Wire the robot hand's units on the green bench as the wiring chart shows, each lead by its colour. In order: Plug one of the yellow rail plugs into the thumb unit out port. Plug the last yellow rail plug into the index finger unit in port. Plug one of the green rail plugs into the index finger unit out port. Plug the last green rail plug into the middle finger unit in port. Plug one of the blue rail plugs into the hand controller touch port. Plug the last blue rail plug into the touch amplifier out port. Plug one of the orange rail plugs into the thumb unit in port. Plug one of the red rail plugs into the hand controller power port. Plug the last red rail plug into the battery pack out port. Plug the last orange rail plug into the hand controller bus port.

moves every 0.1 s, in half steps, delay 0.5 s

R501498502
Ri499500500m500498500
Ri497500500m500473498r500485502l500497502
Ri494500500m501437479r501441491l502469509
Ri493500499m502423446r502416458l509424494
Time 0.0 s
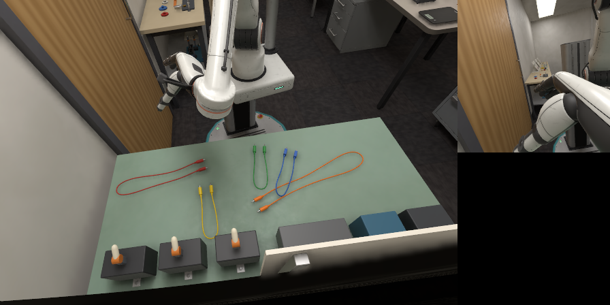C556 R437613397426561528511470595136t521485675i530648677m506649678r482650673l460647646e500538438

Rm503445439r503429424l510414454
R500500503m502477457r501468434l507445436
Rr501494465l501486451
Rm500498491l501501482
Rm500500493r501500497l501500496
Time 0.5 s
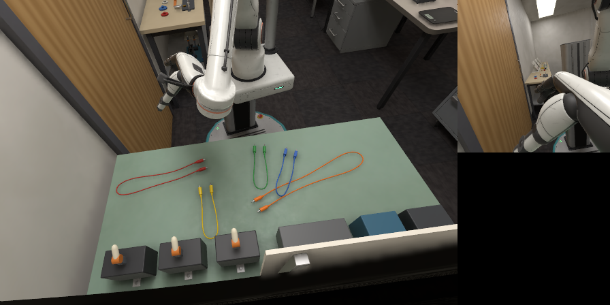C556 R437613397426561528511470595110t521484675i524647677m507585655r483589661l464609655e500538438

R500502500l501500497
R500510500l501500497e500512500
R500520503l501500497e501524502
R500532503l501500497e500534503
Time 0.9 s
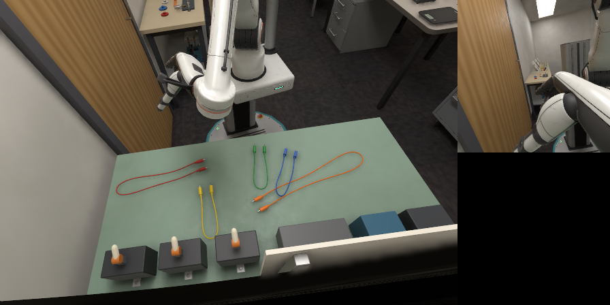C556 R437613397426561528511470595097t521484675i522643678m509562611r485556595l469555590e500538438

R500540503e500540500
R501550502e499544496
R501552502l500501499e499544496
R500544500e500542497
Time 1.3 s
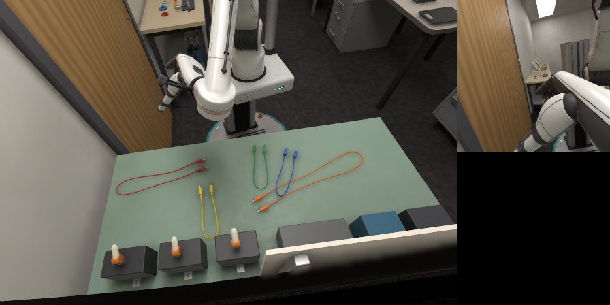C556 R437615397426561528511470595097t521484675i522643678m509562605r486557594l470555587e500541438

R498538501e500540500
R500540503e500540500
R501538502e501540502
R501540502e501542502
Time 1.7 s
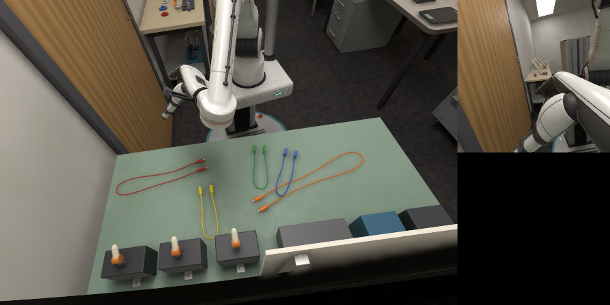C556 R437626397426561528511470595097t521484675i522643678m509562605r486557593l470555585e500550438

R501542502e500542500
R500538503e500540500
R498538501e500540500
R500536500e501540502
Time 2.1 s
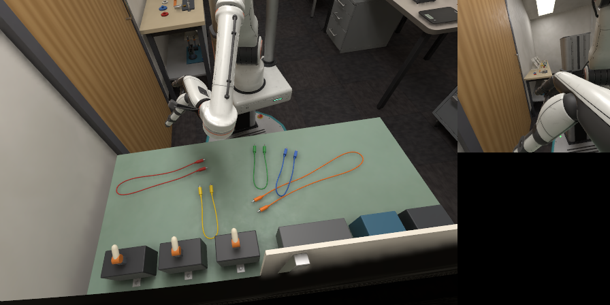C556 R437635397426561528511469595097t521484675i522643678m509562605r486557593l470556584e500559438

R501538502e501542502
R501542502e501542502
R500544503e500542500
R498540501e500540500
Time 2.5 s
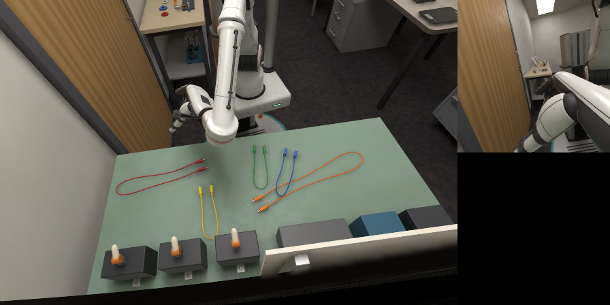C556 R437644397426561528511470595097t521484675i522643678m509562605r486557593l470556584e500568438

R501538502e500540500
R501536502e501540502
R501534502e500540503
R498528501e499538506
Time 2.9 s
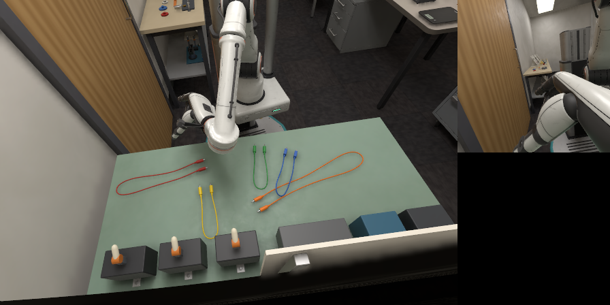C556 R437653397426561528511470595097t521484675i522643678m509562605r486557593l470556584e500577438

R498516501e501526504
hold
R501500502
hold
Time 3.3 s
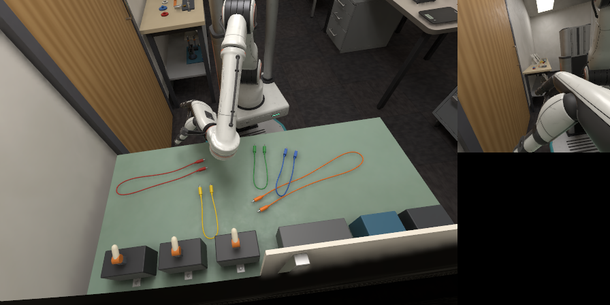C556 R437661397426561528511470595097t521484675i522643678m509562605r486557593l470556584e500585438

hold
hold
R506500479497488500500t500503501i499499500
R514498454493476498500t500508501i500493500
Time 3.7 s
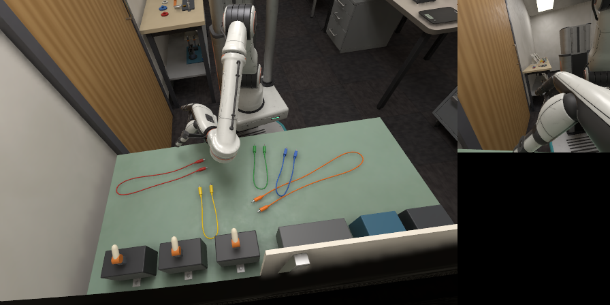C556 R437663397426561528511470595097t521484675i522643678m509562605r486557593l470556584e500589439

R522496433493464495500t500511501i500491500
R523494418491456492500t500512500i500492499
R526494412491448489500t500512500i500491499
R527494410491444486500t500513500i500489500
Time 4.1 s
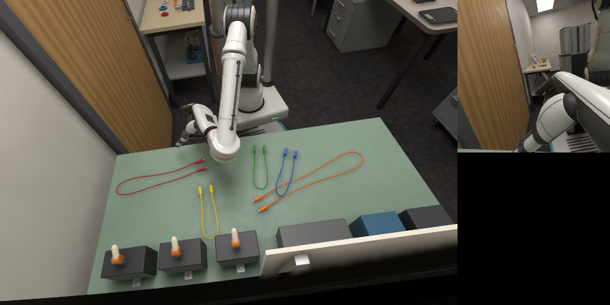C556 R437663395425561525508470595096t521485675i522642678m509562605r486557593l470556584e501589439

R527494413493442482500t500513500i500488500
R525494414496440480500t500512500i500488500
R522494420499438480500t500511500i500495500
R521492425502438480500t500504500i500496500
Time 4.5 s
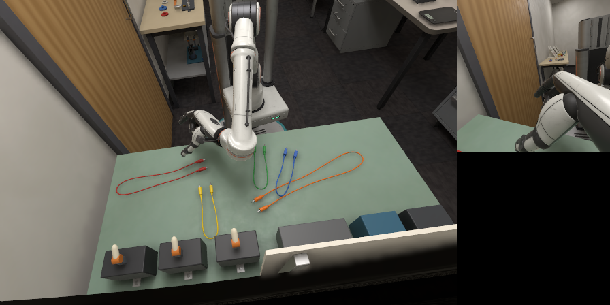C556 R442663376425566499477475594075t522500676i522630678m509562605r486557593l470556584e505587441

R518492431505438481500t500503500
R516492438507440484500i500495500
R514492442509440485500t500510499i500488499m500500496r500501497l500500497
R514494444510438487500t500502500i500498500m500499500r500501500l501500500
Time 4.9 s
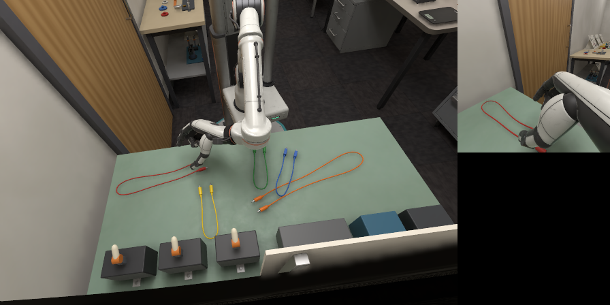C556 R448663356441574469438482577053t522515677i522616678m509562605r486557593l470556584e508584450

R510494450510438490500t500499500i500504500m500500501r500500501
R510492453509438492500
R510494458508438494500l500500501
R509496461506438495500
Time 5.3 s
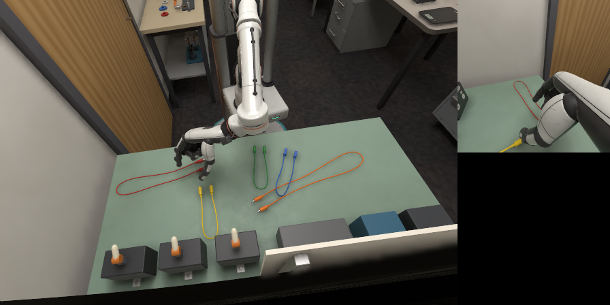C556 R453662341468583454410488542045t522519676i522610678m509562605r486557593l470556584e507581459

R506498466505442496500
R504496471502446499500
R504498476499454498500
R502498483499462498500
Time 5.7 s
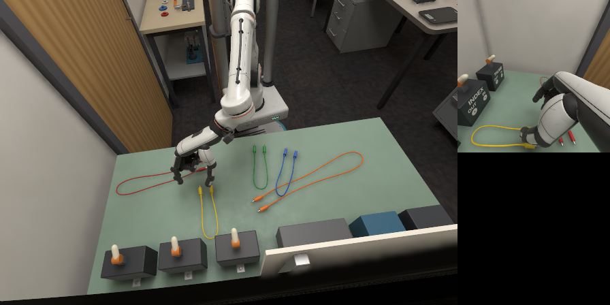C556 R457662330495588453400493498048t522519676i522614678m509562605r486557594l470556584e506580464

R500500487499468498500
R500502487499468498500
R499506493497470497500
R497506497496470498500
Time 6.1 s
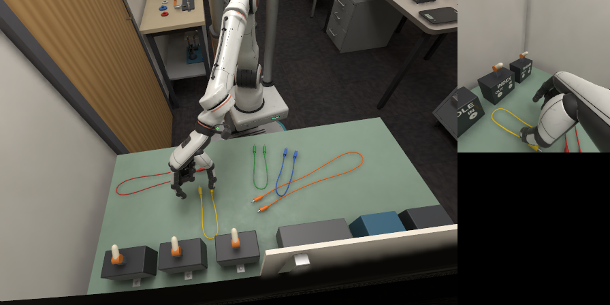C556 R459663323515590459409496459048t522518676i522614678m509562605r486557594l470556585e504580465

R499506498496472498500
R499508498497472497500
R498508501499470496500
R498508501497466497500
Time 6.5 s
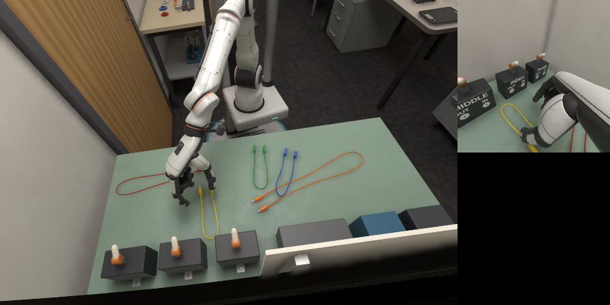C556 R460664321525590464421498439048t522518676i522614678m509562605r486557594l470556585e502581462

R500508500497464497500
R500510500498462494500
R500510497496452493500
R500510497498444491500
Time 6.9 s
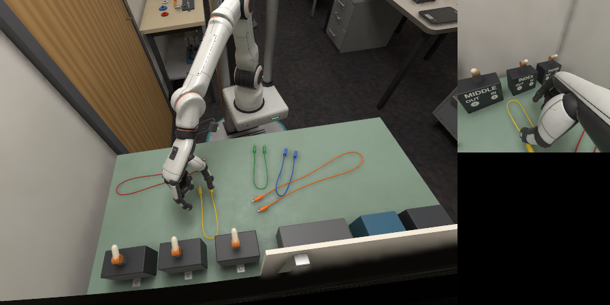C556 R460666321534589470436498423048t522518676i522614678m509562605r486557594l470556585e499582459

R500510497498440491500
R500510500499438493500
R500508500501440494500
R502506499502440493500
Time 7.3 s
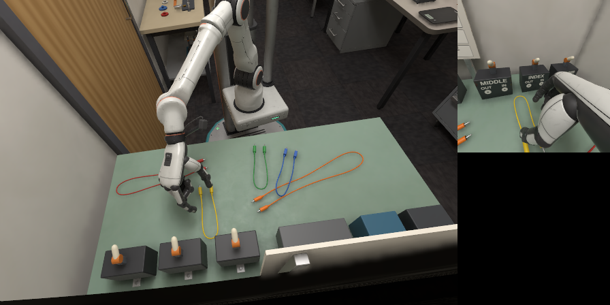C556 R461668321544587481462499407048t522518676i522614678m509562605r486557594l470556585e492585452

R503506497502442496500
R503506500502444496500
R503504500502450499500
R503504500502462499500
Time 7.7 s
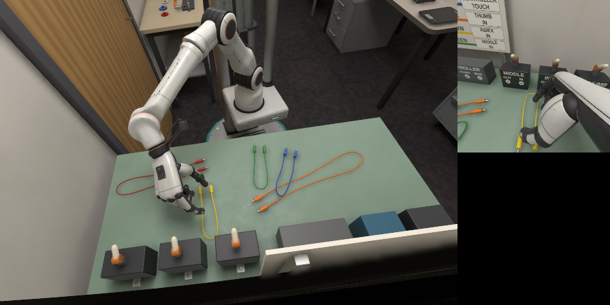C556 R462671322552586502506499400048t522518676i522614678m509562605r486557594l470556585e479594437

R504500502502478499500
hold
hold
hold
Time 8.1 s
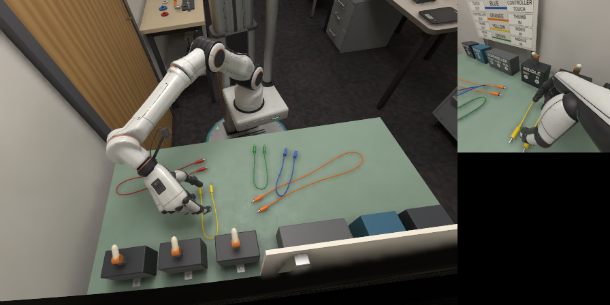C556 R462672322547585523545500411048t522518676i522614678m509562606r486557594l470556585e470610421

R501498502
hold
R503496503
hold
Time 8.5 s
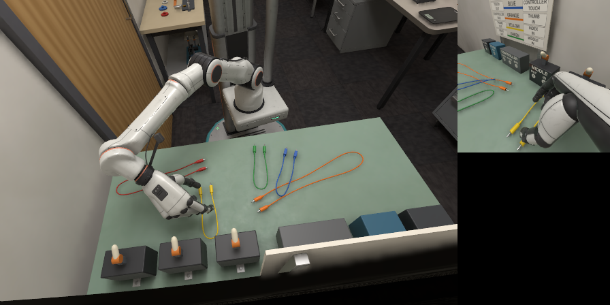C556 R462672323545585528553500415048t522518676i522614678m509562606r486557594l470556585e468616417

R503496503
hold
hold
R510506502
R518516503498498501500
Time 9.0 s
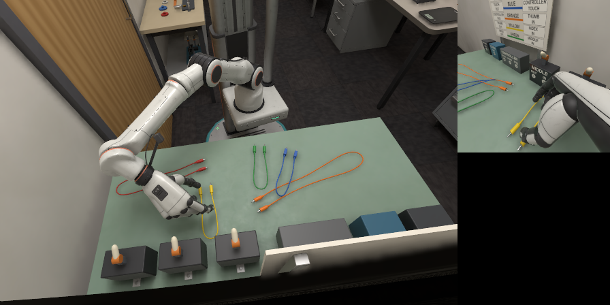C556 R462672323545585529553500415048t522518676i522614678m509562606r486557594l470556585e468616417

R524524504
R521524503
R515524503500498500500
R510524502
R522516505
R536504509
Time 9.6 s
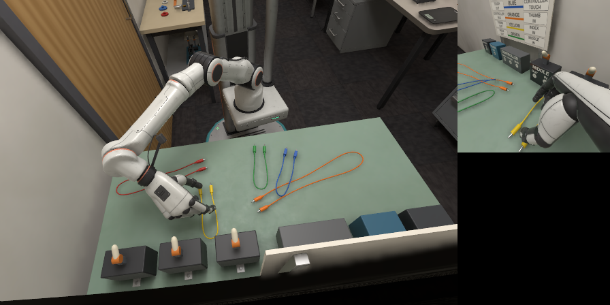C556 R465675323544585529554500416048t522518676i522614678m509562606r486557594l470556585e470614418

R545496510
R545498507
R545500504
R544498503
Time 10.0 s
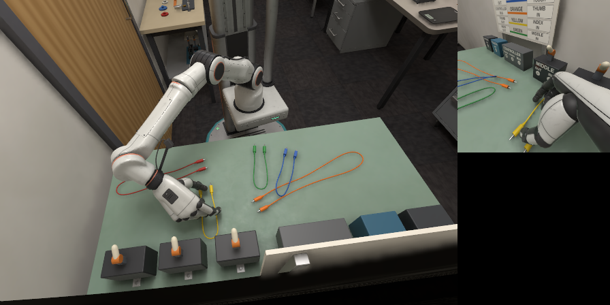C556 R468681323544585529555500416048t522518676i522614678m509562606r486557594l470556585e471613418

R546498499t499501500
R544498497
R545498494
R540496493t500502499i499497497
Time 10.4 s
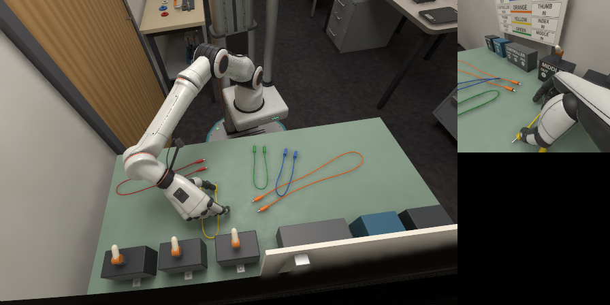C556 R477681324544585529555500416049t522518676i522614678m509562606r486557594l470556585e476607421

R525490495497494500500t501507492i500492487
R508482501499486498500t502510488i502488479
R495482504500482500500t501500500i502490483
R492484506500478500500t499490507i502490491
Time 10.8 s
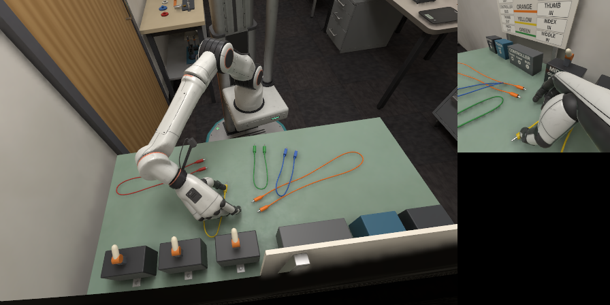C556 R487681323544585529555501416048t521518676i522614678m509562606r486557594l470556585e481605421

R489490509500476500500i501490498
R488496510502476499500t502519491i498511519m500500499r500500499l500500499
R486498509502474499500t502522486i497516517m500499500r500501500l501500500
R486500509502474499500t500503500i501497494m500500501r500500501
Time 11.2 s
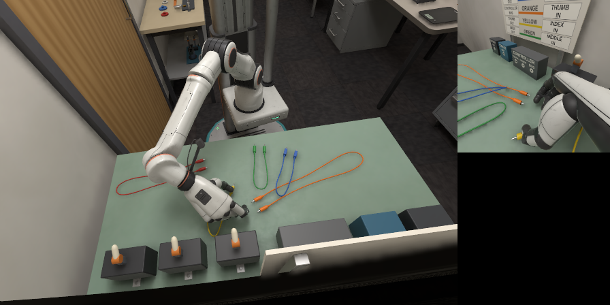C556 R491679323542585532561500420034t523527667i523602661m509562606r486557594l470556585e481607419

R488502510502476499500t498489504i502491484m500500501r500500501
R489504512500478500500t498493496i502492486
R492508509501480502500t501509483i501496497
R495510507503482500500t501510484i501494499
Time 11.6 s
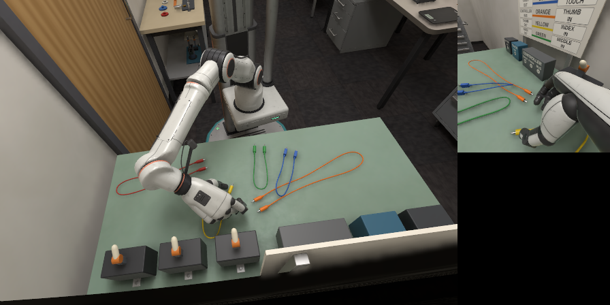C556 R488677324536585538573500432031t524529671i522602669m509562605r486557593l469556584e479614413

R498508504t501508491
Rt501505498i500497500
Rt501505500
R501500502
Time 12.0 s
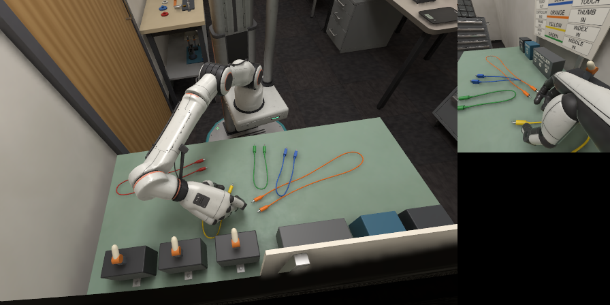C556 R484678326528586543584499446030t523528667i524597656m509562606r486557594l470556585e477622408

R501500504500498500500t500504498i501495498m500500498r500500498l500500499
R501506514497496503500t500500499i500499500m500500499r500500499l499500500
R502512524495492504500t500501499i500497499l500500499
R502516527493488504500t500500501i499502501m500500501r500500501l500500501
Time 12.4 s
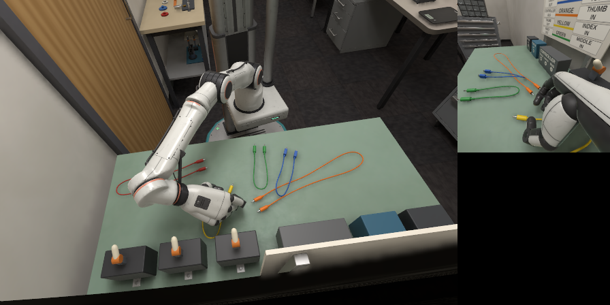C556 R484680327526585546587500451016t524539655i525591656m509562606r486557594l470556585e476626406

R502520524491488505500l501500500
R501520517493490504500
R502518509494492502500
R500512503
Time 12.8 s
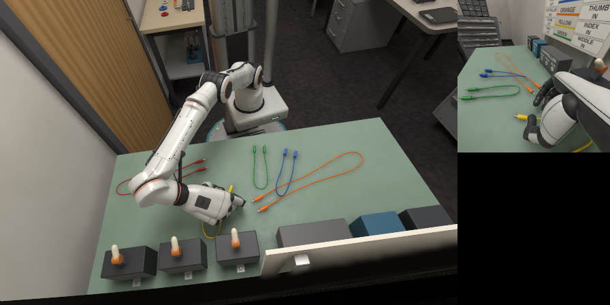C556 R484681329524586545588500453012t524542654i525589656m509562604r486557593l469555584e477622407

R500502503
hold
hold
hold
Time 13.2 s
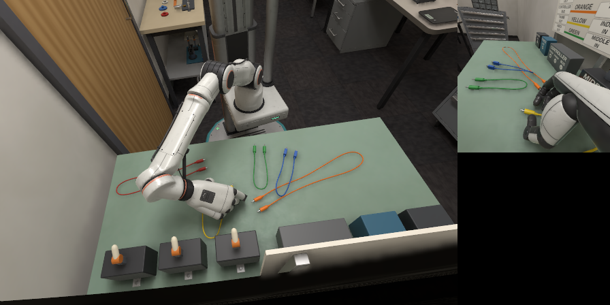C556 R483686333519589542592500460012t524543655i525590657m509562605r486557594l470556585e479618410

R501500502
hold
R501500502
R501500502t500503500i500497500
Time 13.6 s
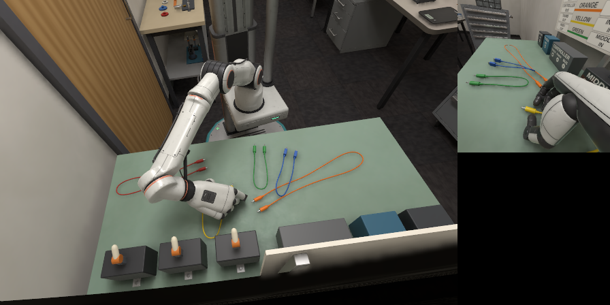C556 R483687333518589542592500461012t524543655i525590657m509562605r486557594l470556585e479618410

Rt500505500i501495500
Ri501495500
Rt500503500i501495500
R500498503t500502500i500495500
Rt500502500i500495500
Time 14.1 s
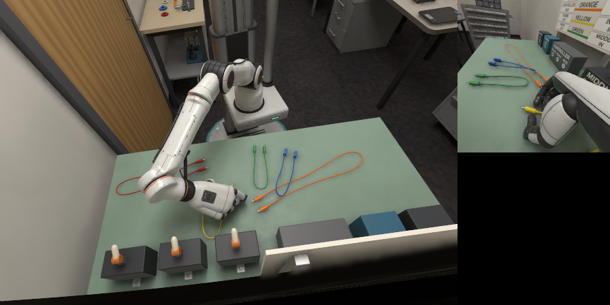C556 R483688333518589542592500461011t525543655i525590657m509562605r486557594l470556585e479618410

Rt500503500i500495500
Rt500504500i501494500
Rt500504500i501494500
Rt500504500i501494500
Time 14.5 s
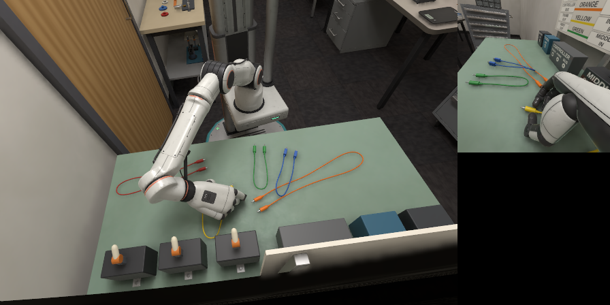C556 R483688333518589542592500461003t525548655i526584657m509561605r486557594l470556585e479618410

Rt500501499i500498498
R501500502t501504497i501496496m500500497r500500497l500500498
R501502502t501507496i501493495m500500495r500500496l501500496
Rt501506497i501494497r500500496
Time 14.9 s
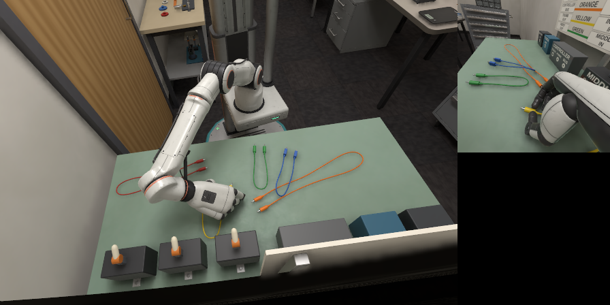C556 R483688333518589542592500461000t525551655i526578658m509561605r486557594l470556585e479618410

Rt500504498i500497498m500500495r500500496l501501496
Rt500503499i500497499m500500496r500500496l501501496
R500500503m500500496r500500496
Rt500503498m500500496r500501496l500501497
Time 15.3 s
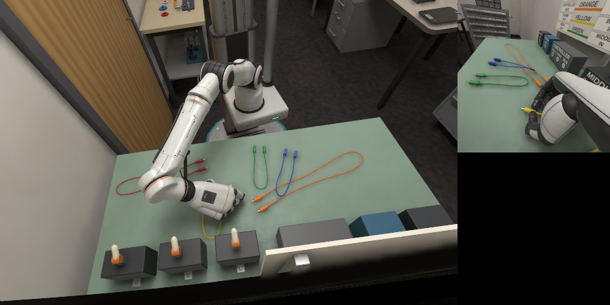C556 R483688333518589542592500461000t525551655i526578657m509562602r486557591l470556583e479618410

Rt500504498i501496498m500500496r499501496l500501497
Rt500505498m500500496l500501497
Ri501495497m500501497r499501497l500501497
R501500502t501507497i501494497m500501497r500502498
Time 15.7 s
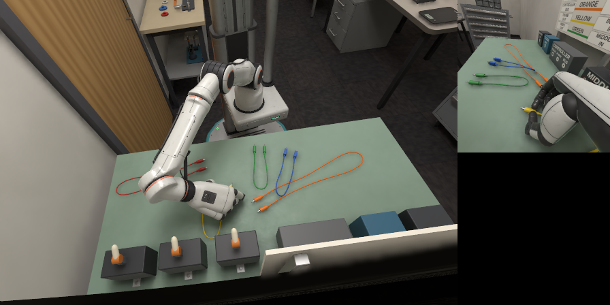C556 R483688333518589542592500461000t525551655i526578657m509562597r486557586l470557578e479618410

Rm500502498r500502498l500501498
Ri501493497m500501498r500502498
Rm500501499r499502498
R500496503
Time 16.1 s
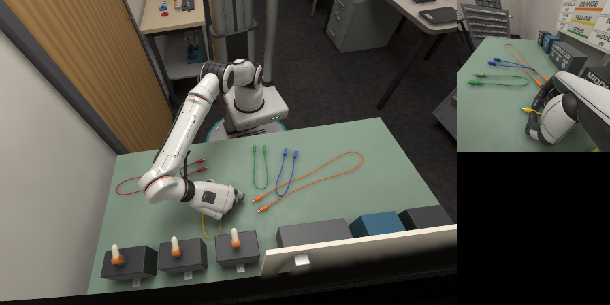C556 R483688333518589542592500461000t525551654i526578657m509562592r486558582l470558574e479618410

R500478503500506500500
R496454501502516499500t500506497i501495497
R479442497503530497500
R460448492505542496500t500503498i500498498
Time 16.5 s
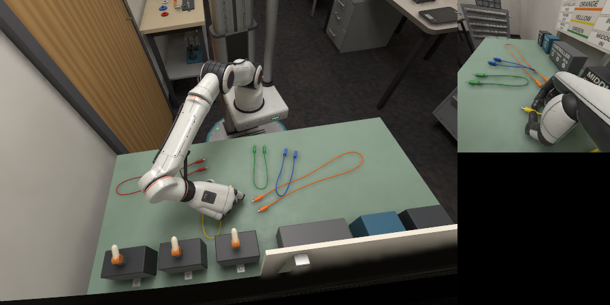C556 R483688333518589542592500461000t525551654i526578657m509564589r486560580l469559572e479618410

R443460487505552496500i501497498m500500501r500500501l501500501
R438470484506558495500t501504498i501496498
R436476485505560493500t501505498i501495498r500501500
R439484486502560493500t501506498
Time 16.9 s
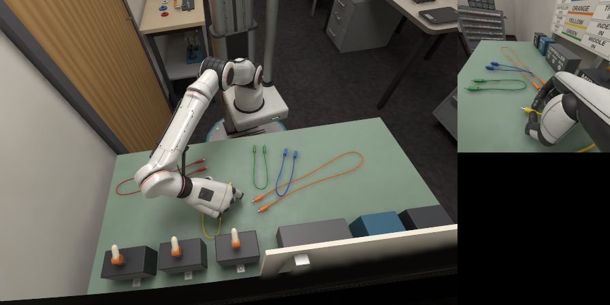C556 R482680332523588541587500450000t524551654i526578657m509564589r485561579l469559572e478615413

R443484487500562497500i501494497m500500499l500500499
R444486489498562501500t501507497i501493496
R447486489497562503500
R449490488497562503500r500500499
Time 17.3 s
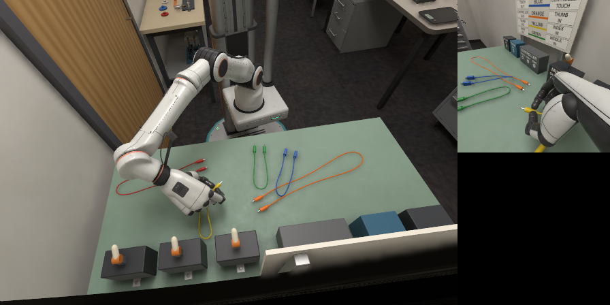C556 R470673328542585532560501420000t525551654i526578657m509564590r486560580l469559573e473610420

R450492487497562503500
R450496487498562504500
R453498487498562504500
R454500486498562504500
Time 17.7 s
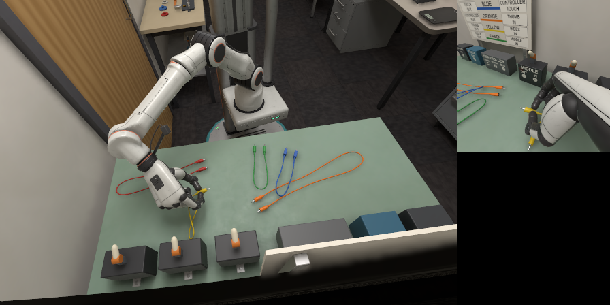C556 R458671324554584512519501402000t525551654i526578657m509564589r486561580l469559572e473601431

R453502484498562504500
R453504481498562504500
R460506483501554504500
R466506484502548506500
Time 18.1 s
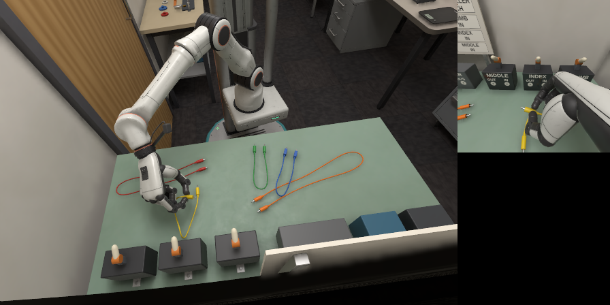C556 R447670319553584487474501403000t525551654i526578657m509564589r486561579l469559572e479593441

R469506484502542506500
R473502486502536506500
R476504486504532507500
R477504485505530506500
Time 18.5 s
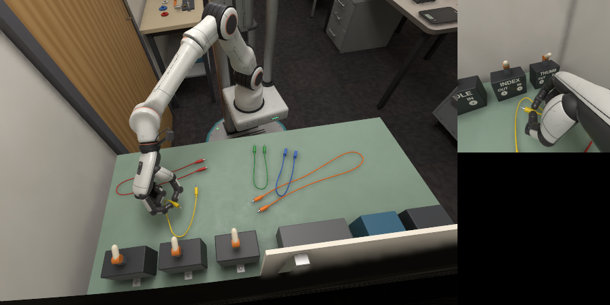C556 R436671314542584466436502423000t525551654i526578657m509564589r486561579l469559572e485589445

R476504483504530505500
R472504482504532505500
R471506480505534503500
R470506476507534505500
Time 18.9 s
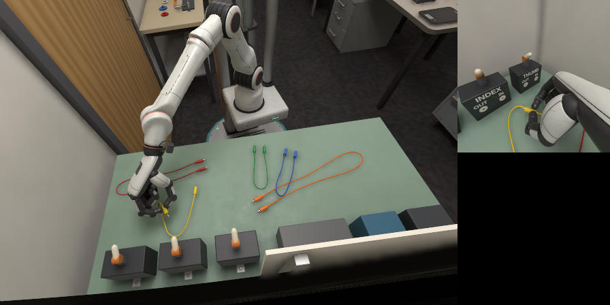C556 R429673310530586458417501444000t525551654i526578657m509564589r486561579l469559572e487588444

R469508466507536505500
R470512455505538503500
R479512453504530505500
R494510458501516504500
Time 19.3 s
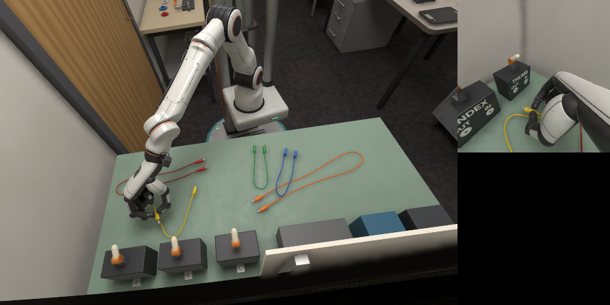C556 R422675306518588456406502465000t525551654i526578657m509564589r486561579l469559572e487591439

R502504475500506503500
hold
Ri501494497
R501496502t501504498i501496498
